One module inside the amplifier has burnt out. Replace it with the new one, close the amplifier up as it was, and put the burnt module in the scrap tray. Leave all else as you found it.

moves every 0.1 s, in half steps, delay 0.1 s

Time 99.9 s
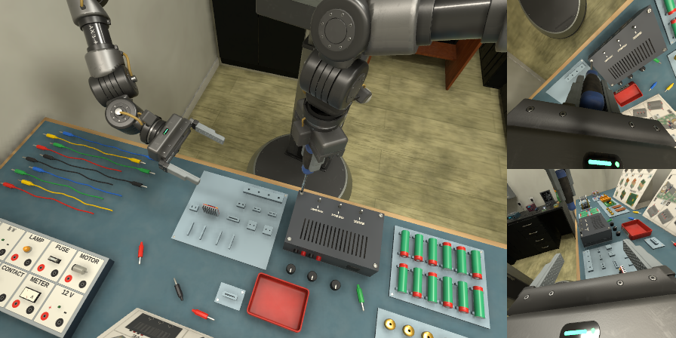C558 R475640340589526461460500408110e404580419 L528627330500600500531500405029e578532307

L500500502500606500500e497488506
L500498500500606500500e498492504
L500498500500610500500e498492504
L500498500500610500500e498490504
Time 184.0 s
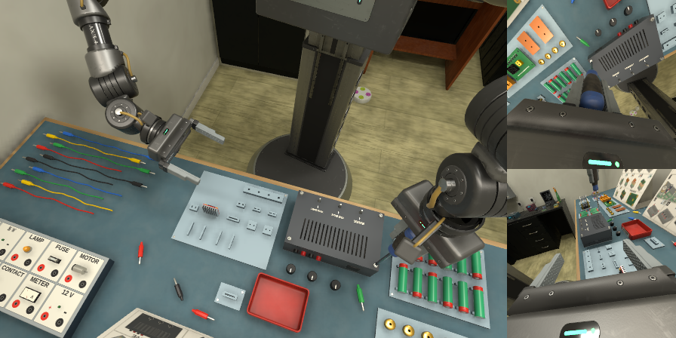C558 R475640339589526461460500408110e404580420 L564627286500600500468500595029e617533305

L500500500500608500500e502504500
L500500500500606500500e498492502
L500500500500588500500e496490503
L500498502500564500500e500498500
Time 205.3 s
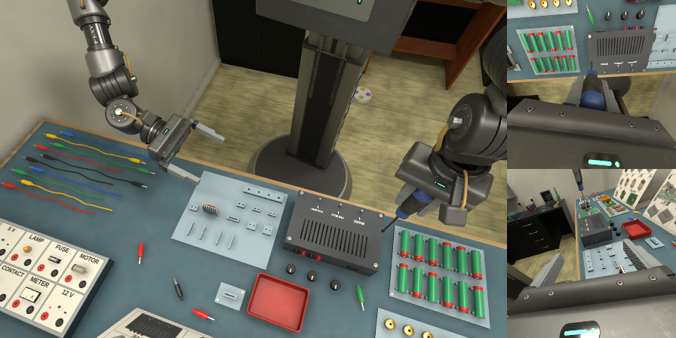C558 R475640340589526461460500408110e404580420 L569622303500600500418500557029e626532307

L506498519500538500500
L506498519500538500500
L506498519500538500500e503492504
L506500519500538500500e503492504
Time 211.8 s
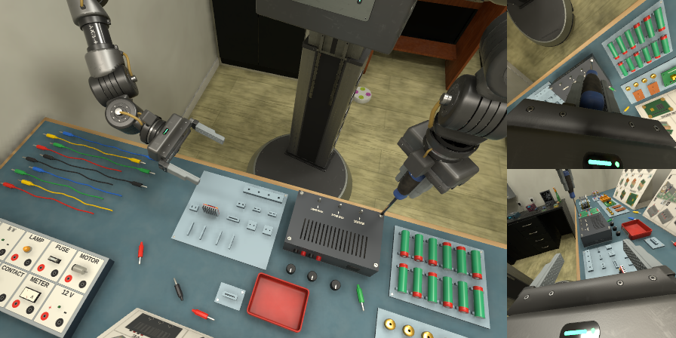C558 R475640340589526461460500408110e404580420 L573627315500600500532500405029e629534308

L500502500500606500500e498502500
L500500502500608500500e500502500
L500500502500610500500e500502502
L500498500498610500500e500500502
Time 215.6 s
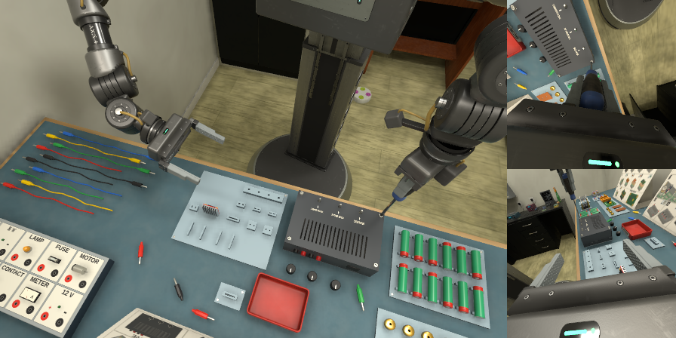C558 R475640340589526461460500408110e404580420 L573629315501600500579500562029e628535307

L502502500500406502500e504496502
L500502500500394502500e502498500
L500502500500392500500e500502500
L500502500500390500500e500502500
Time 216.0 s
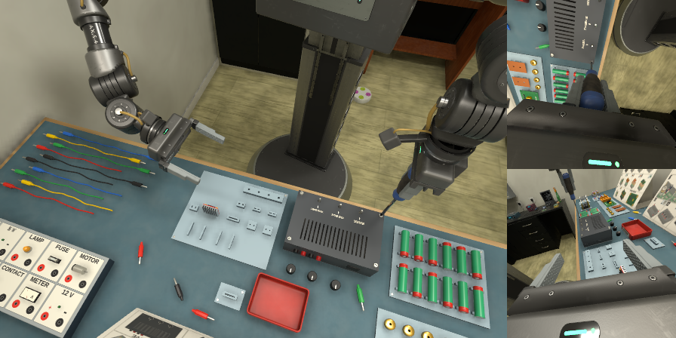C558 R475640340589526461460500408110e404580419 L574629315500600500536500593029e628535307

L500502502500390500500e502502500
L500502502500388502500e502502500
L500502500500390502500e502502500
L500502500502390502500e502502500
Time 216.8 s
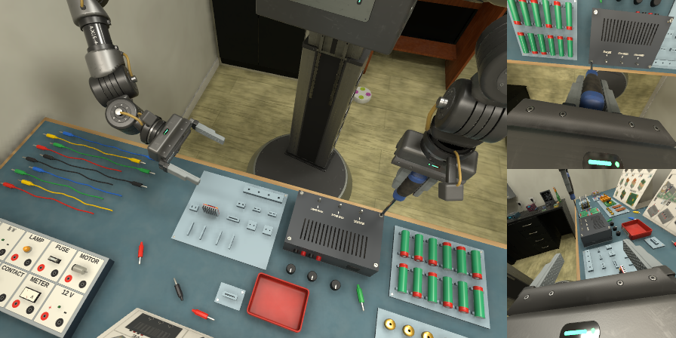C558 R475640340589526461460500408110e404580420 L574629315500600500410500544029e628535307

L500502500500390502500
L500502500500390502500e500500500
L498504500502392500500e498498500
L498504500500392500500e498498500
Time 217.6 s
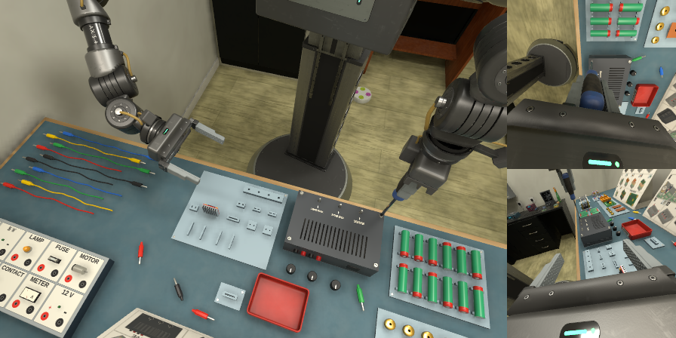C558 R475640340589526461460500408110e404580420 L573629316501600500456500410029e628534307

L500504500500392502500e506504501
L500504500500392502500e504504500
L500504500500396502500e504504500
L500504500500412502500e502502498
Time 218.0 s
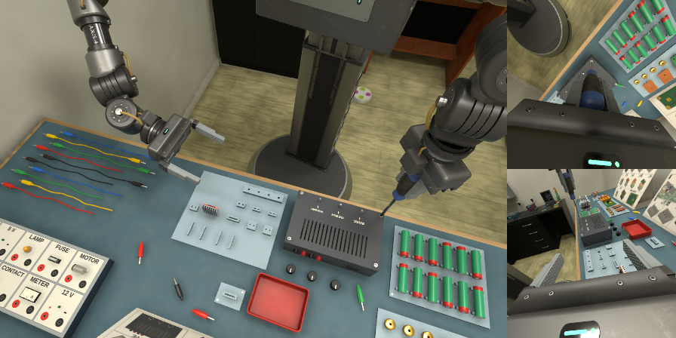C558 R475640340589526461460500408110e404580420 L574629316501600500529499404029e628534307

L500504500500434502500e502504500
L500500500500464502500
L500496500
L500492500
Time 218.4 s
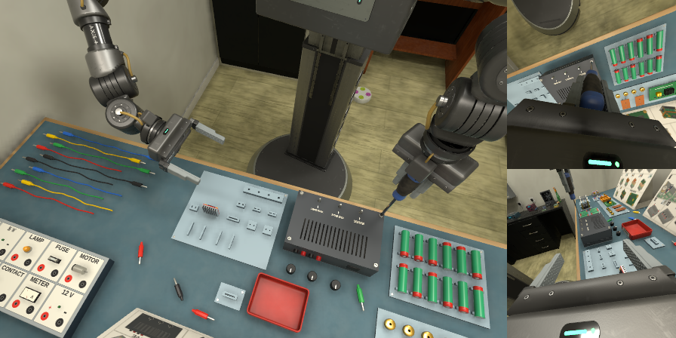C558 R475640340589526461460500408110e404580420 L574629316500600499563499422029e628534307

L500488500500504500500
L500492500500520500500
L500496500500542500500
L500498500500572500500
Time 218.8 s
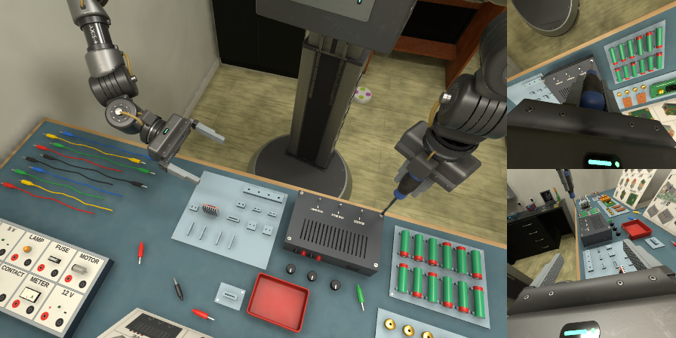C558 R475640340589526461460500408110e404580420 L574627316500600500559500420029e629533308

L500498500500594500500e498496500
L500500500500606500500e496494500
L500500502500608500500e496496500
L500500502500608500500e498502500
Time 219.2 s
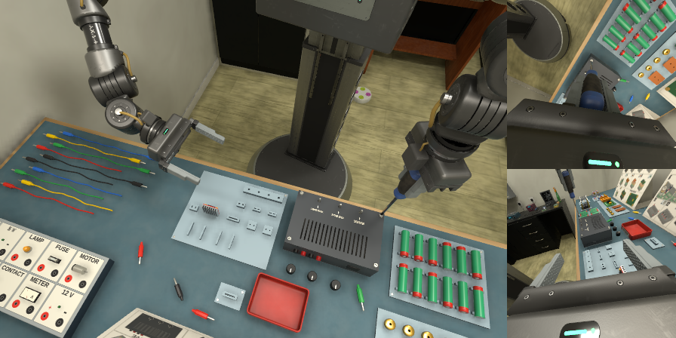C558 R475640340589526461460500408110e404580419 L574627315500600500497500400029e629533308

L500498500500608500500e500502502
L500498498500610500500e500502502
L500500500500608500500e500502500
L500500500498608500500e498500500
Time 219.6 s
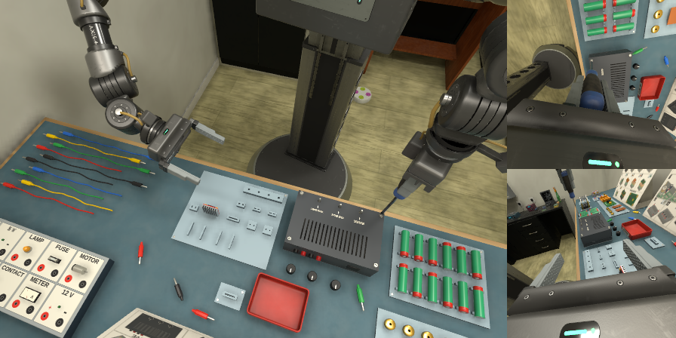C558 R475640340589526461460500408110e404580420 L574627315500600500430500429029e629533308

L500500500498608500500e498500500
L500500500500608500500
L500498502500608500500
L502500502500608500500e502500500
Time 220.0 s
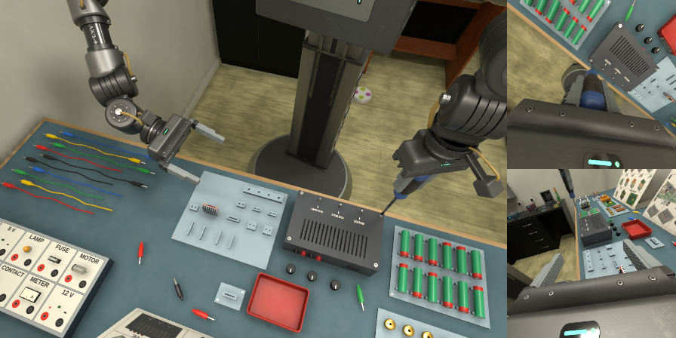C558 R475640340589526461460500408110e404580420 L573627315500600500400500494029e629534308

L502500502500608500500e500498500
L500500500500608500500e498498500
L498498500500608500500e498500500
L498500500500610500500
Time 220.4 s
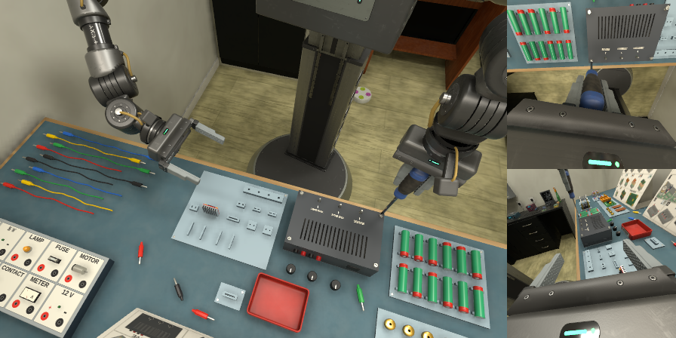C558 R475640340589526461460500408110e404580419 L574627316500600500422500563029e629534307

L500500500500610500500
L500500500500608500500e502500500
L500500500500606500500e500496502
L500498500500610500500e500496502
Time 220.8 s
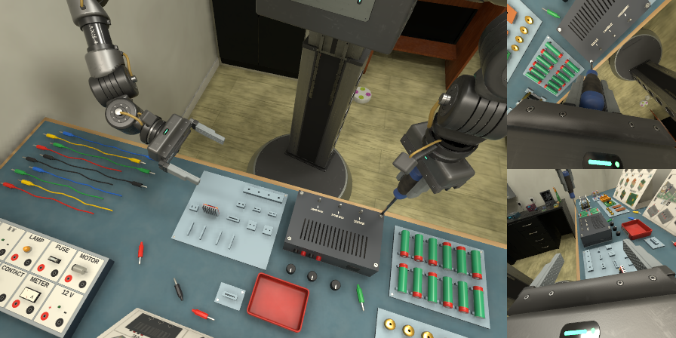C558 R475640339589526461460500408110e404580420 L573627315500600500485500599029e629534307

L500498500500608500500e502500500
L500498500500608500500e502500500
L502500502500606500500e500502500
L502500502500588500500e500502500
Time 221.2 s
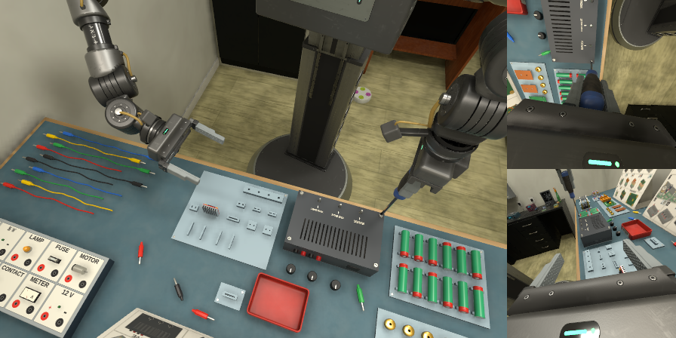C558 R475640340589526461460500408110e404580420 L573627315500600500556500583029e629534307

L500500500500566500500
L500500500500536500500
hold
hold
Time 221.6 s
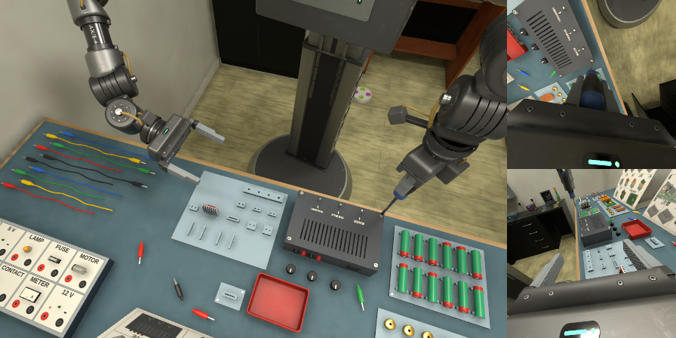C558 R475640340589526461460500408110e404580420 L574627316500600500583500555029e629535307

hold
L500502500
L500506500
L500508500
L500508500
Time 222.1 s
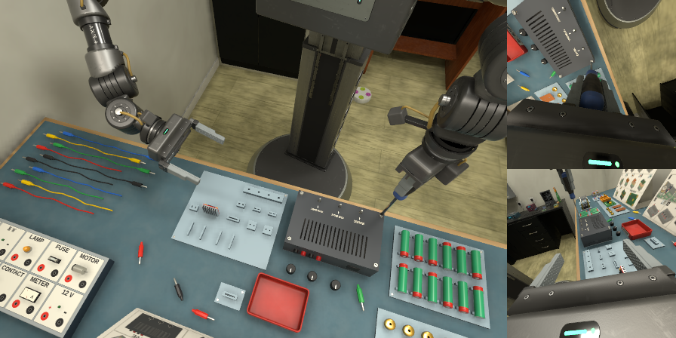C558 R475640340589526461460500408110e404580420 L574628316500600500583500555029e629535307

L500506500
L500504502500498500500
L500504500500480500500
L500504500502458500500
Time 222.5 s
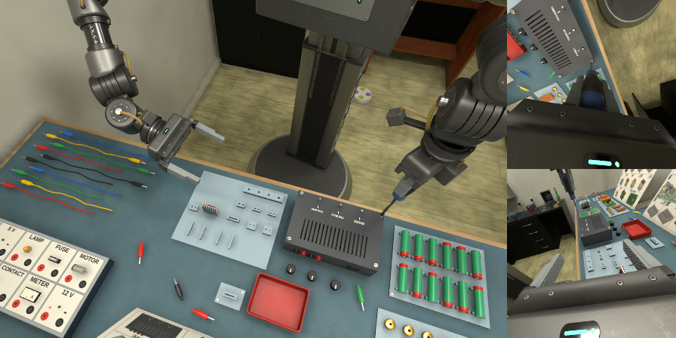C558 R475640340589526461460500408110e404580420 L574629316500600500583500555029e629535307

L500504498502428500500e500500500
L502504500500404500500
L502504500500392500500
L502504502500390500500e502502500
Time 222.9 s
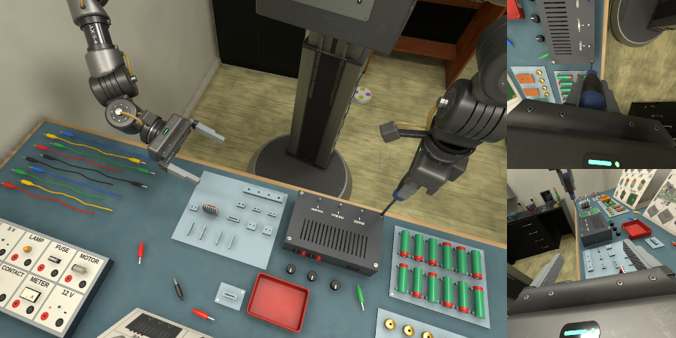C558 R475640340589526461460500408110e404580419 L573629315500600500545500589029e628535307

L502504500500390500500e500498500
L500504500500390500500e498498500
L500504500500390500500e500502500
L500504500500392500500e500502500
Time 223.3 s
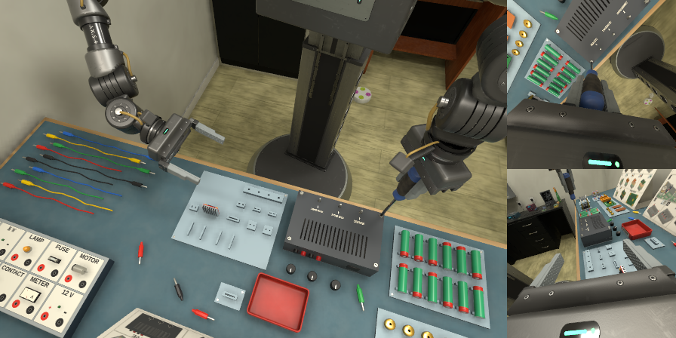C558 R475640340589526461460500408110e404580420 L574628315500600500472500596029e629535307

L500504500500392500500e502502498
L500504500500388500500e500500498
L500504500500388502500e502500500
L500504500500388502500e502502500
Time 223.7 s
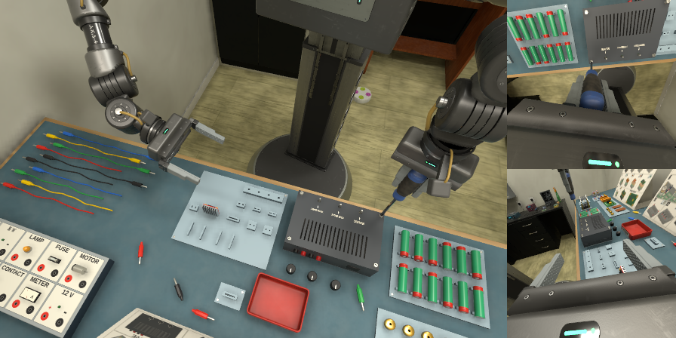C558 R475640340589526461460500408110e404580420 L574628315501600500415501552029e628535307

L500504500500390502500e502502500
L500504500500390500500
L500504500500390500500
L500504500500390502500
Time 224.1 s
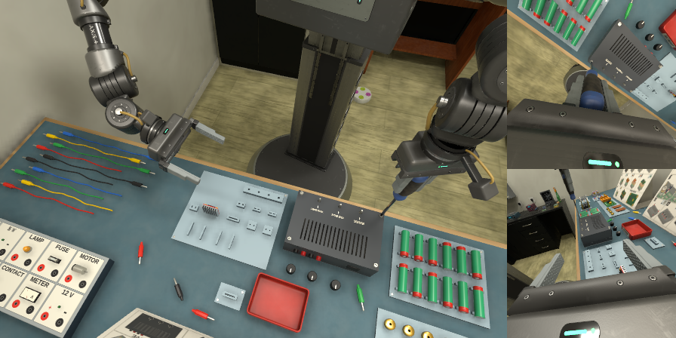C558 R475640340589526461460500408110e404580420 L574628315501600500402500482029e628535307

L500504500500388502500e502502500
L500504500500390502500e500498500
L500504500500390502500
L498506500500390500500
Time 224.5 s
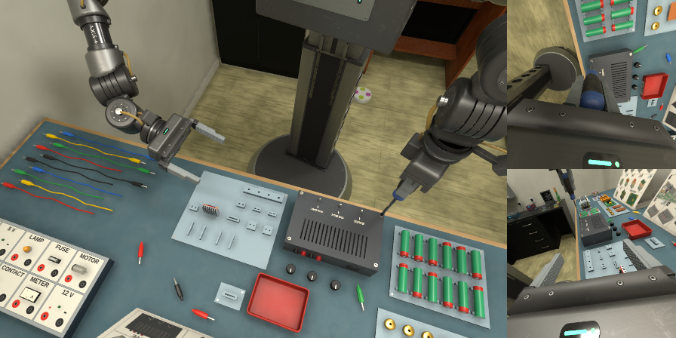C558 R475639340589526461460500408110e404580420 L574628316500600500440500420029e628534307

L498504500502390500500e500502500
L500504500500390502500e502500502
L500504500500390502500e506502503
L500506500500394502500e504504500
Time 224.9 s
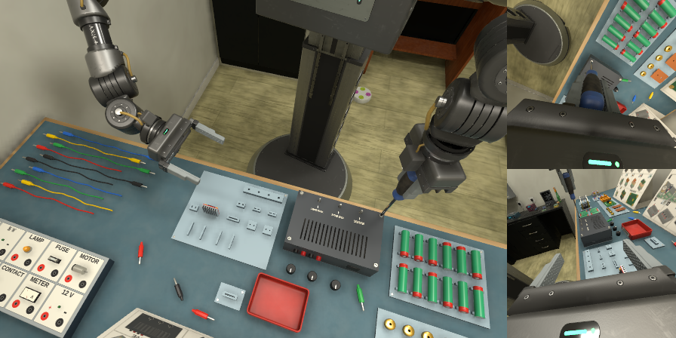C558 R475640340589526461460500408110e404580420 L573628316501600500501500400029e628534307

L500504500500410502500e502504498
L500504500500434502500e502502498
L498500500500462502500
L500496498
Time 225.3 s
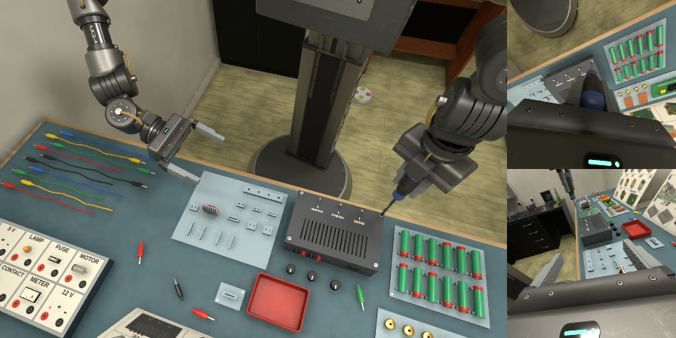C558 R475640340589526461460500408110e404580419 L573628316501600500561499420029e628534307

L500492500
L500488500500502502500
L500492500500520500500
L500496500500544500500
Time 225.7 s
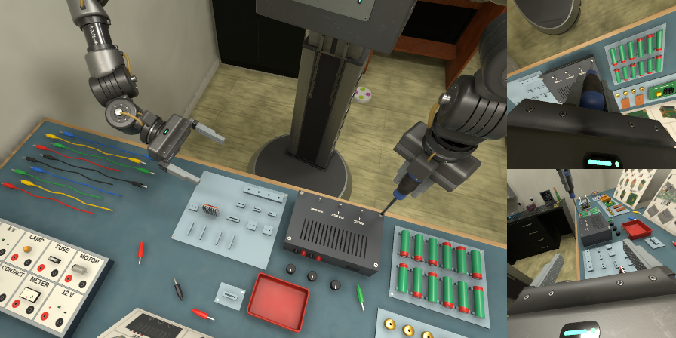C558 R475640340589526461460500408110e404580419 L573627315500600500562500422029e629533307

L500500500500572500500
L502500500500594500500e500498502
L502500500500606500500e498496502
L500500500500608500500e498498502
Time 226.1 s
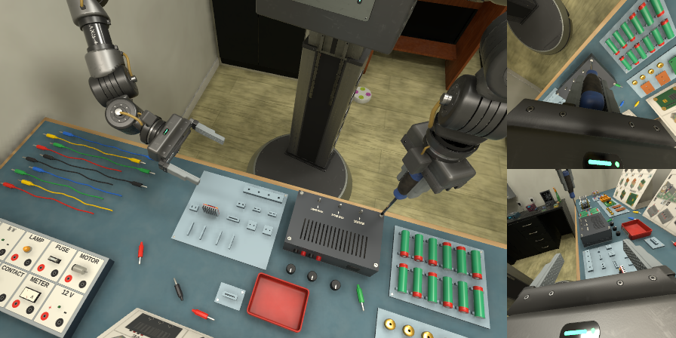C558 R475640339589526461460500408110e404580419 L574627315500600500515500401029e629534308

L500498500500608500500e498502500
L500498502500606500500e498502500
L500498500500608500500
L502500502500608500500
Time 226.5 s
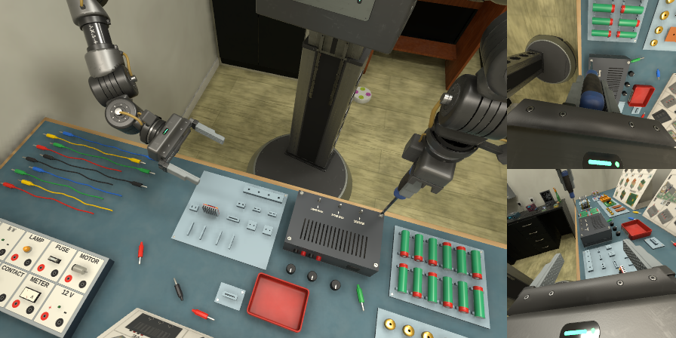C558 R475640340589526461460500408110e404580420 L573627315500600500445500417029e629533308

L502500500500608500500e500500502
L500500502498608500500e498498502
L498500502498608500500e498498500
L498498502500608500500
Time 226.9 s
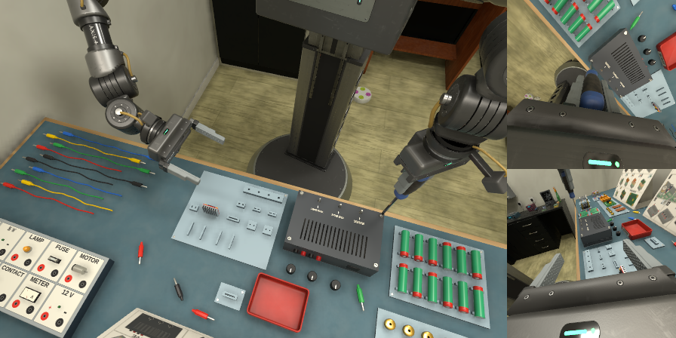C558 R475640340589526461460500408110e404580420 L574627316500600500403500476029e629534308

L500498500500608500500
L500500498500610500500e502498500
L500500498500608500500e500496500
L500500500500608500500e500498500
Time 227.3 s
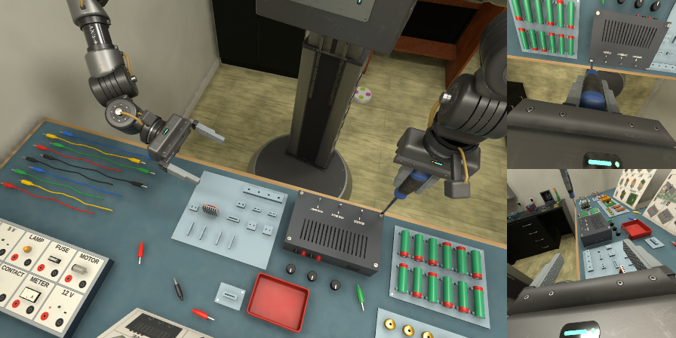C558 R475640340589526461460500408110e404580420 L574627316500600500408500540029e629534307

L500500502500606500500e502502500
L502500502500608500500e502500500
L502498500500608500500e502500500
L502498500500608500500e502500500
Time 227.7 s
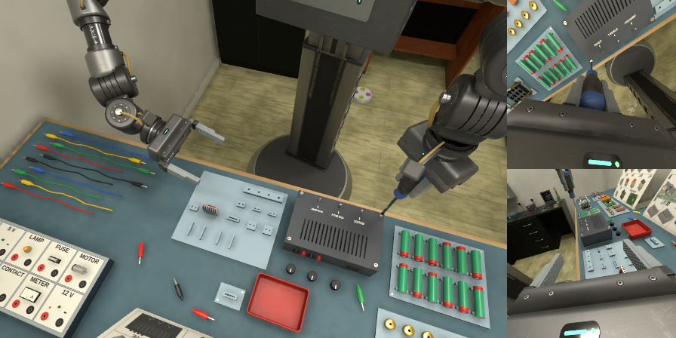C558 R475640340589526461460500408110e404580420 L574627315500600500467500595029e629534307

L500498500500610500500e500502500
L498498500500610500500
L498500500500610500500
L500500500500606500500e498500500
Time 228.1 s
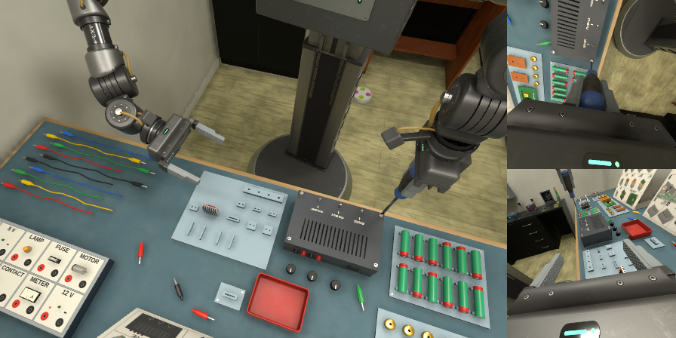C558 R475640340589526461460500408110e404580419 L573627315500600500540500592029e629534307

L500500500500588500500e498496502
L500498500500564500500
L500498500500536500500
L500498500
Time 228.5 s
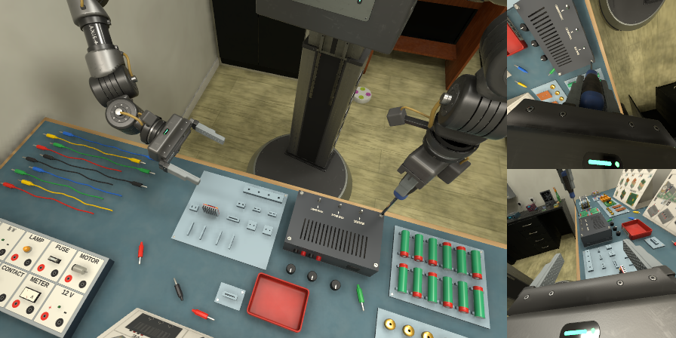C558 R475640340589526461460500408110e404580419 L573627315500600500582500558029e629534307

hold
hold
L502502500
L502506502500502500500
L500508502
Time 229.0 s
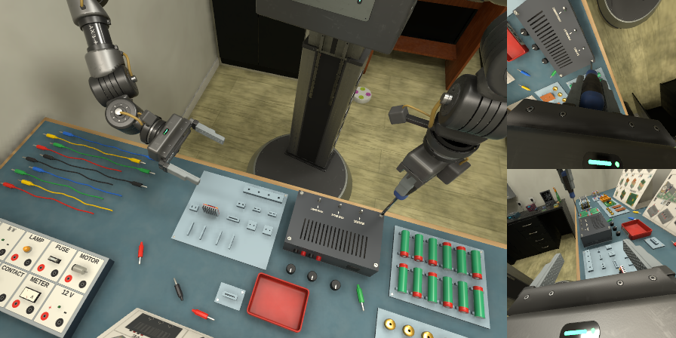C558 R475640340589526461460500408110e404580419 L574627315500600500583500555029e629534307

L498508502
L498506500
L498506500500496500500
L500504500500478500500
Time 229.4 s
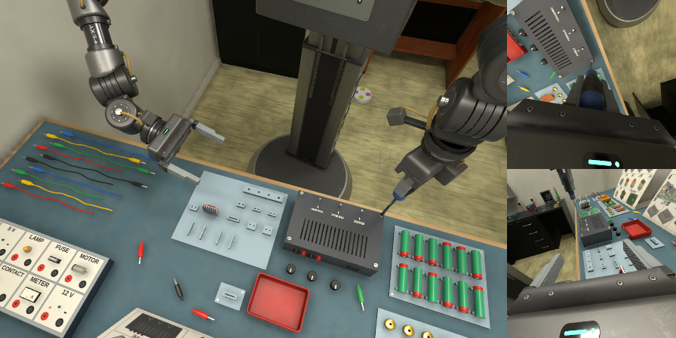C558 R475640340589526461460500408110e404580419 L574628316500600500584500555029e629535307

L500504500500456500500
L500504500500428502500
L500504500502406502500e502500502
L502504500500392502500e502498502
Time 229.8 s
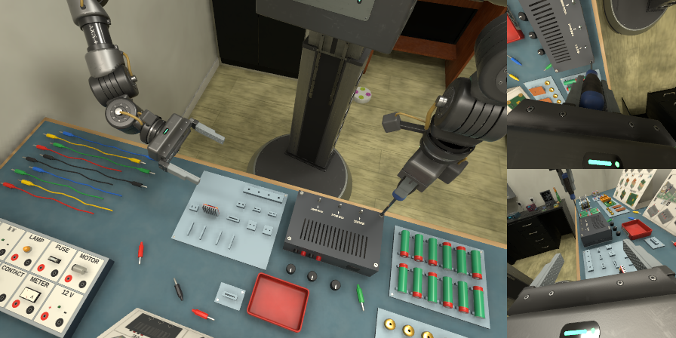C558 R475640340589526461460500408110e404580419 L573628316501600500567500575029e628536307

L500504502500390500500e502500500
L500504500500392500500e502502500
L502504500502392500500e504502500
L502504500502388502500e506502501
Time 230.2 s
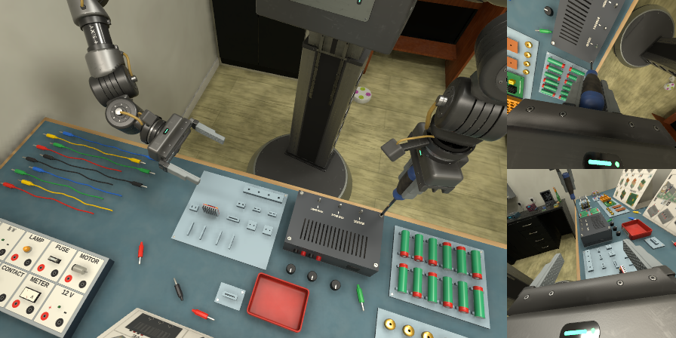C558 R475640340589526461460500408110e404580420 L573628316501600499501501600029e628535307

L502504500500388502500e502502498
L500504500500390500500e500502498
L498504500500390500500e500502500
L498504500500388500500e500502500
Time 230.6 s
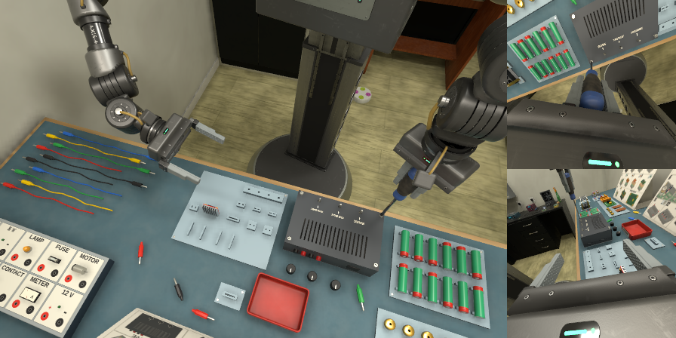C558 R475639340589526461460500408110e404580419 L574628315500600500433500574029e629535307

L500504498500390500500e502502500
L500504498500390502500e502502498
L500504498500390502500e504502498
L500504500500388502500e502502498
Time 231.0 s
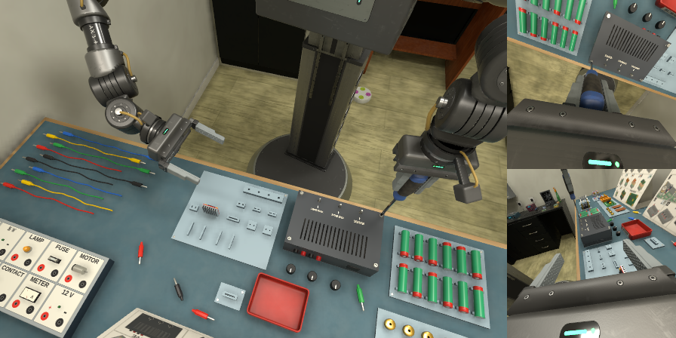C558 R475640340589526461460500408110e404580420 L574628315501600500400501509029e628535307

L500504500500390500500e502504500
L500504500500390500500e502504500
L500506500500390500500e502504500
L500506500500390502500e502502500
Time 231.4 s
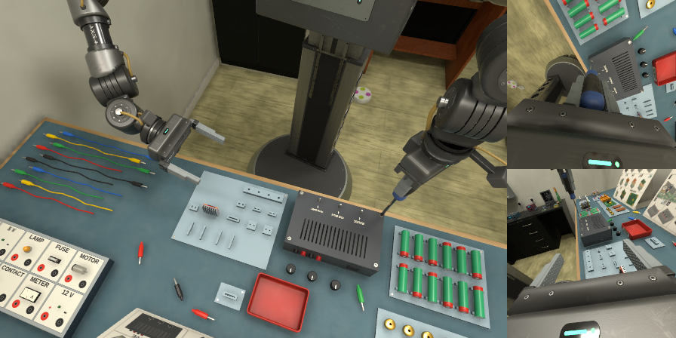C558 R475640340589526461460500408110e404580420 L574628315501600500420501440029e628535307

L500506500500390502500
L500506500500390502500
L500504500500390500500
L500506500500390500500e502502500
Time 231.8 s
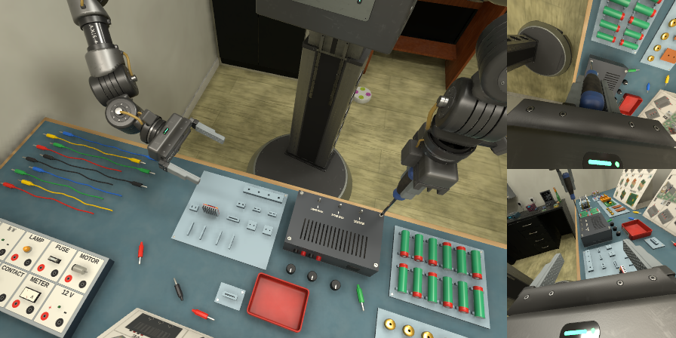C558 R475640340589526461460500408110e404580420 L574628315500600500482500402029e628535307

L500506500500392502500
L502506500500412502500
L500504500500434502500
L500500500500462500500
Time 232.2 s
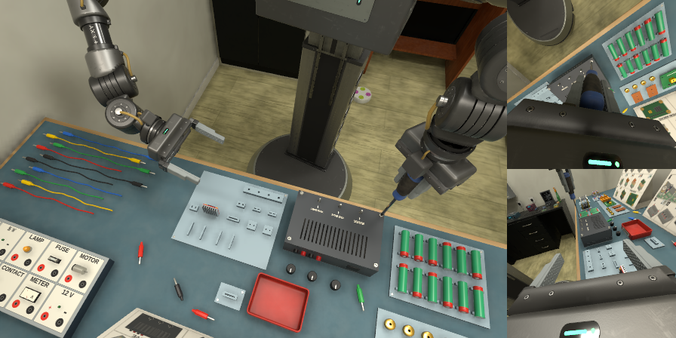C558 R475640340589526461460500408110e404580420 L574628316500600500549499413029e628535307

L500496500500484500500
L500492500e502490502
L500490500500502502500e502488502
L500492500500520502500e502492502
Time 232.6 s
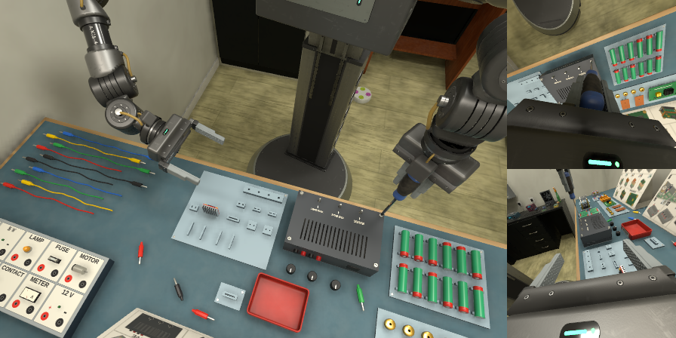C558 R475640339589526461460500408110e404580420 L574628315500600500563500422029e629534307

L502498500500542500500e502498502
L502500500500572500500e500502502
L500498500500594500500
L500498500500606500500
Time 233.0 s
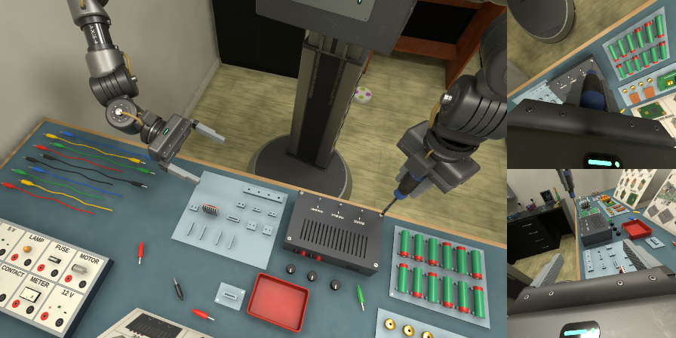C558 R475640340589526461460500408110e404580420 L574627315500600500541500409029e629534308

L502500500500608500500
L502500502500606500500e498498502
L500498500500606500500e496494502
L498498500498608500500e496496502
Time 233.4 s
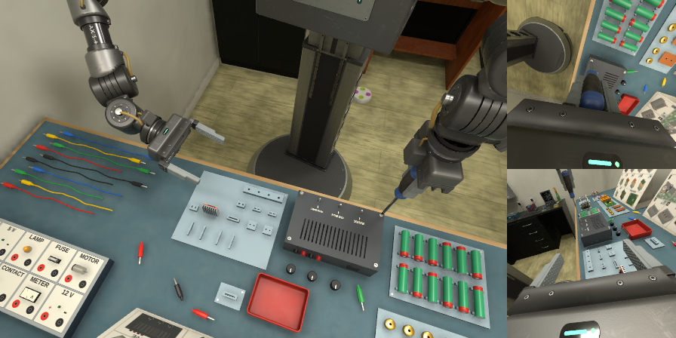C558 R475640340589526461460500408110e404580419 L574627315500600500469500405029e630534308

L500498500498610500500
L500500502500610500500
L500498500500608500500e500498500
L498500500500606500500e498496500
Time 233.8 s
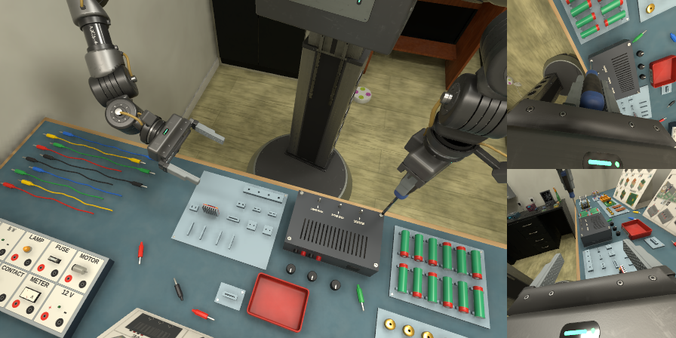C558 R475640340589526461460500408110e404580420 L574627316500600500413500451029e629534308

L498500500500608500500e498498500
L500500502500608500500e500502500
L500498500500608500500e502500500
L502500500500608500500
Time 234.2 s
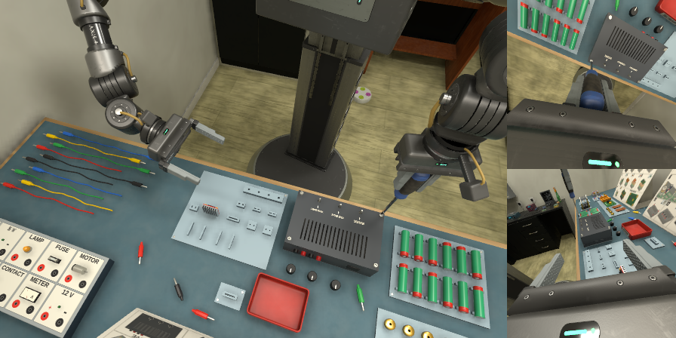C558 R475640340589526461460500408110e404580420 L573627315500600500402500522029e629534308

L500500500500608500500
L500498500500608500500e500498500
L500498500500608500500e500496500
L500498502500610500500e500496500
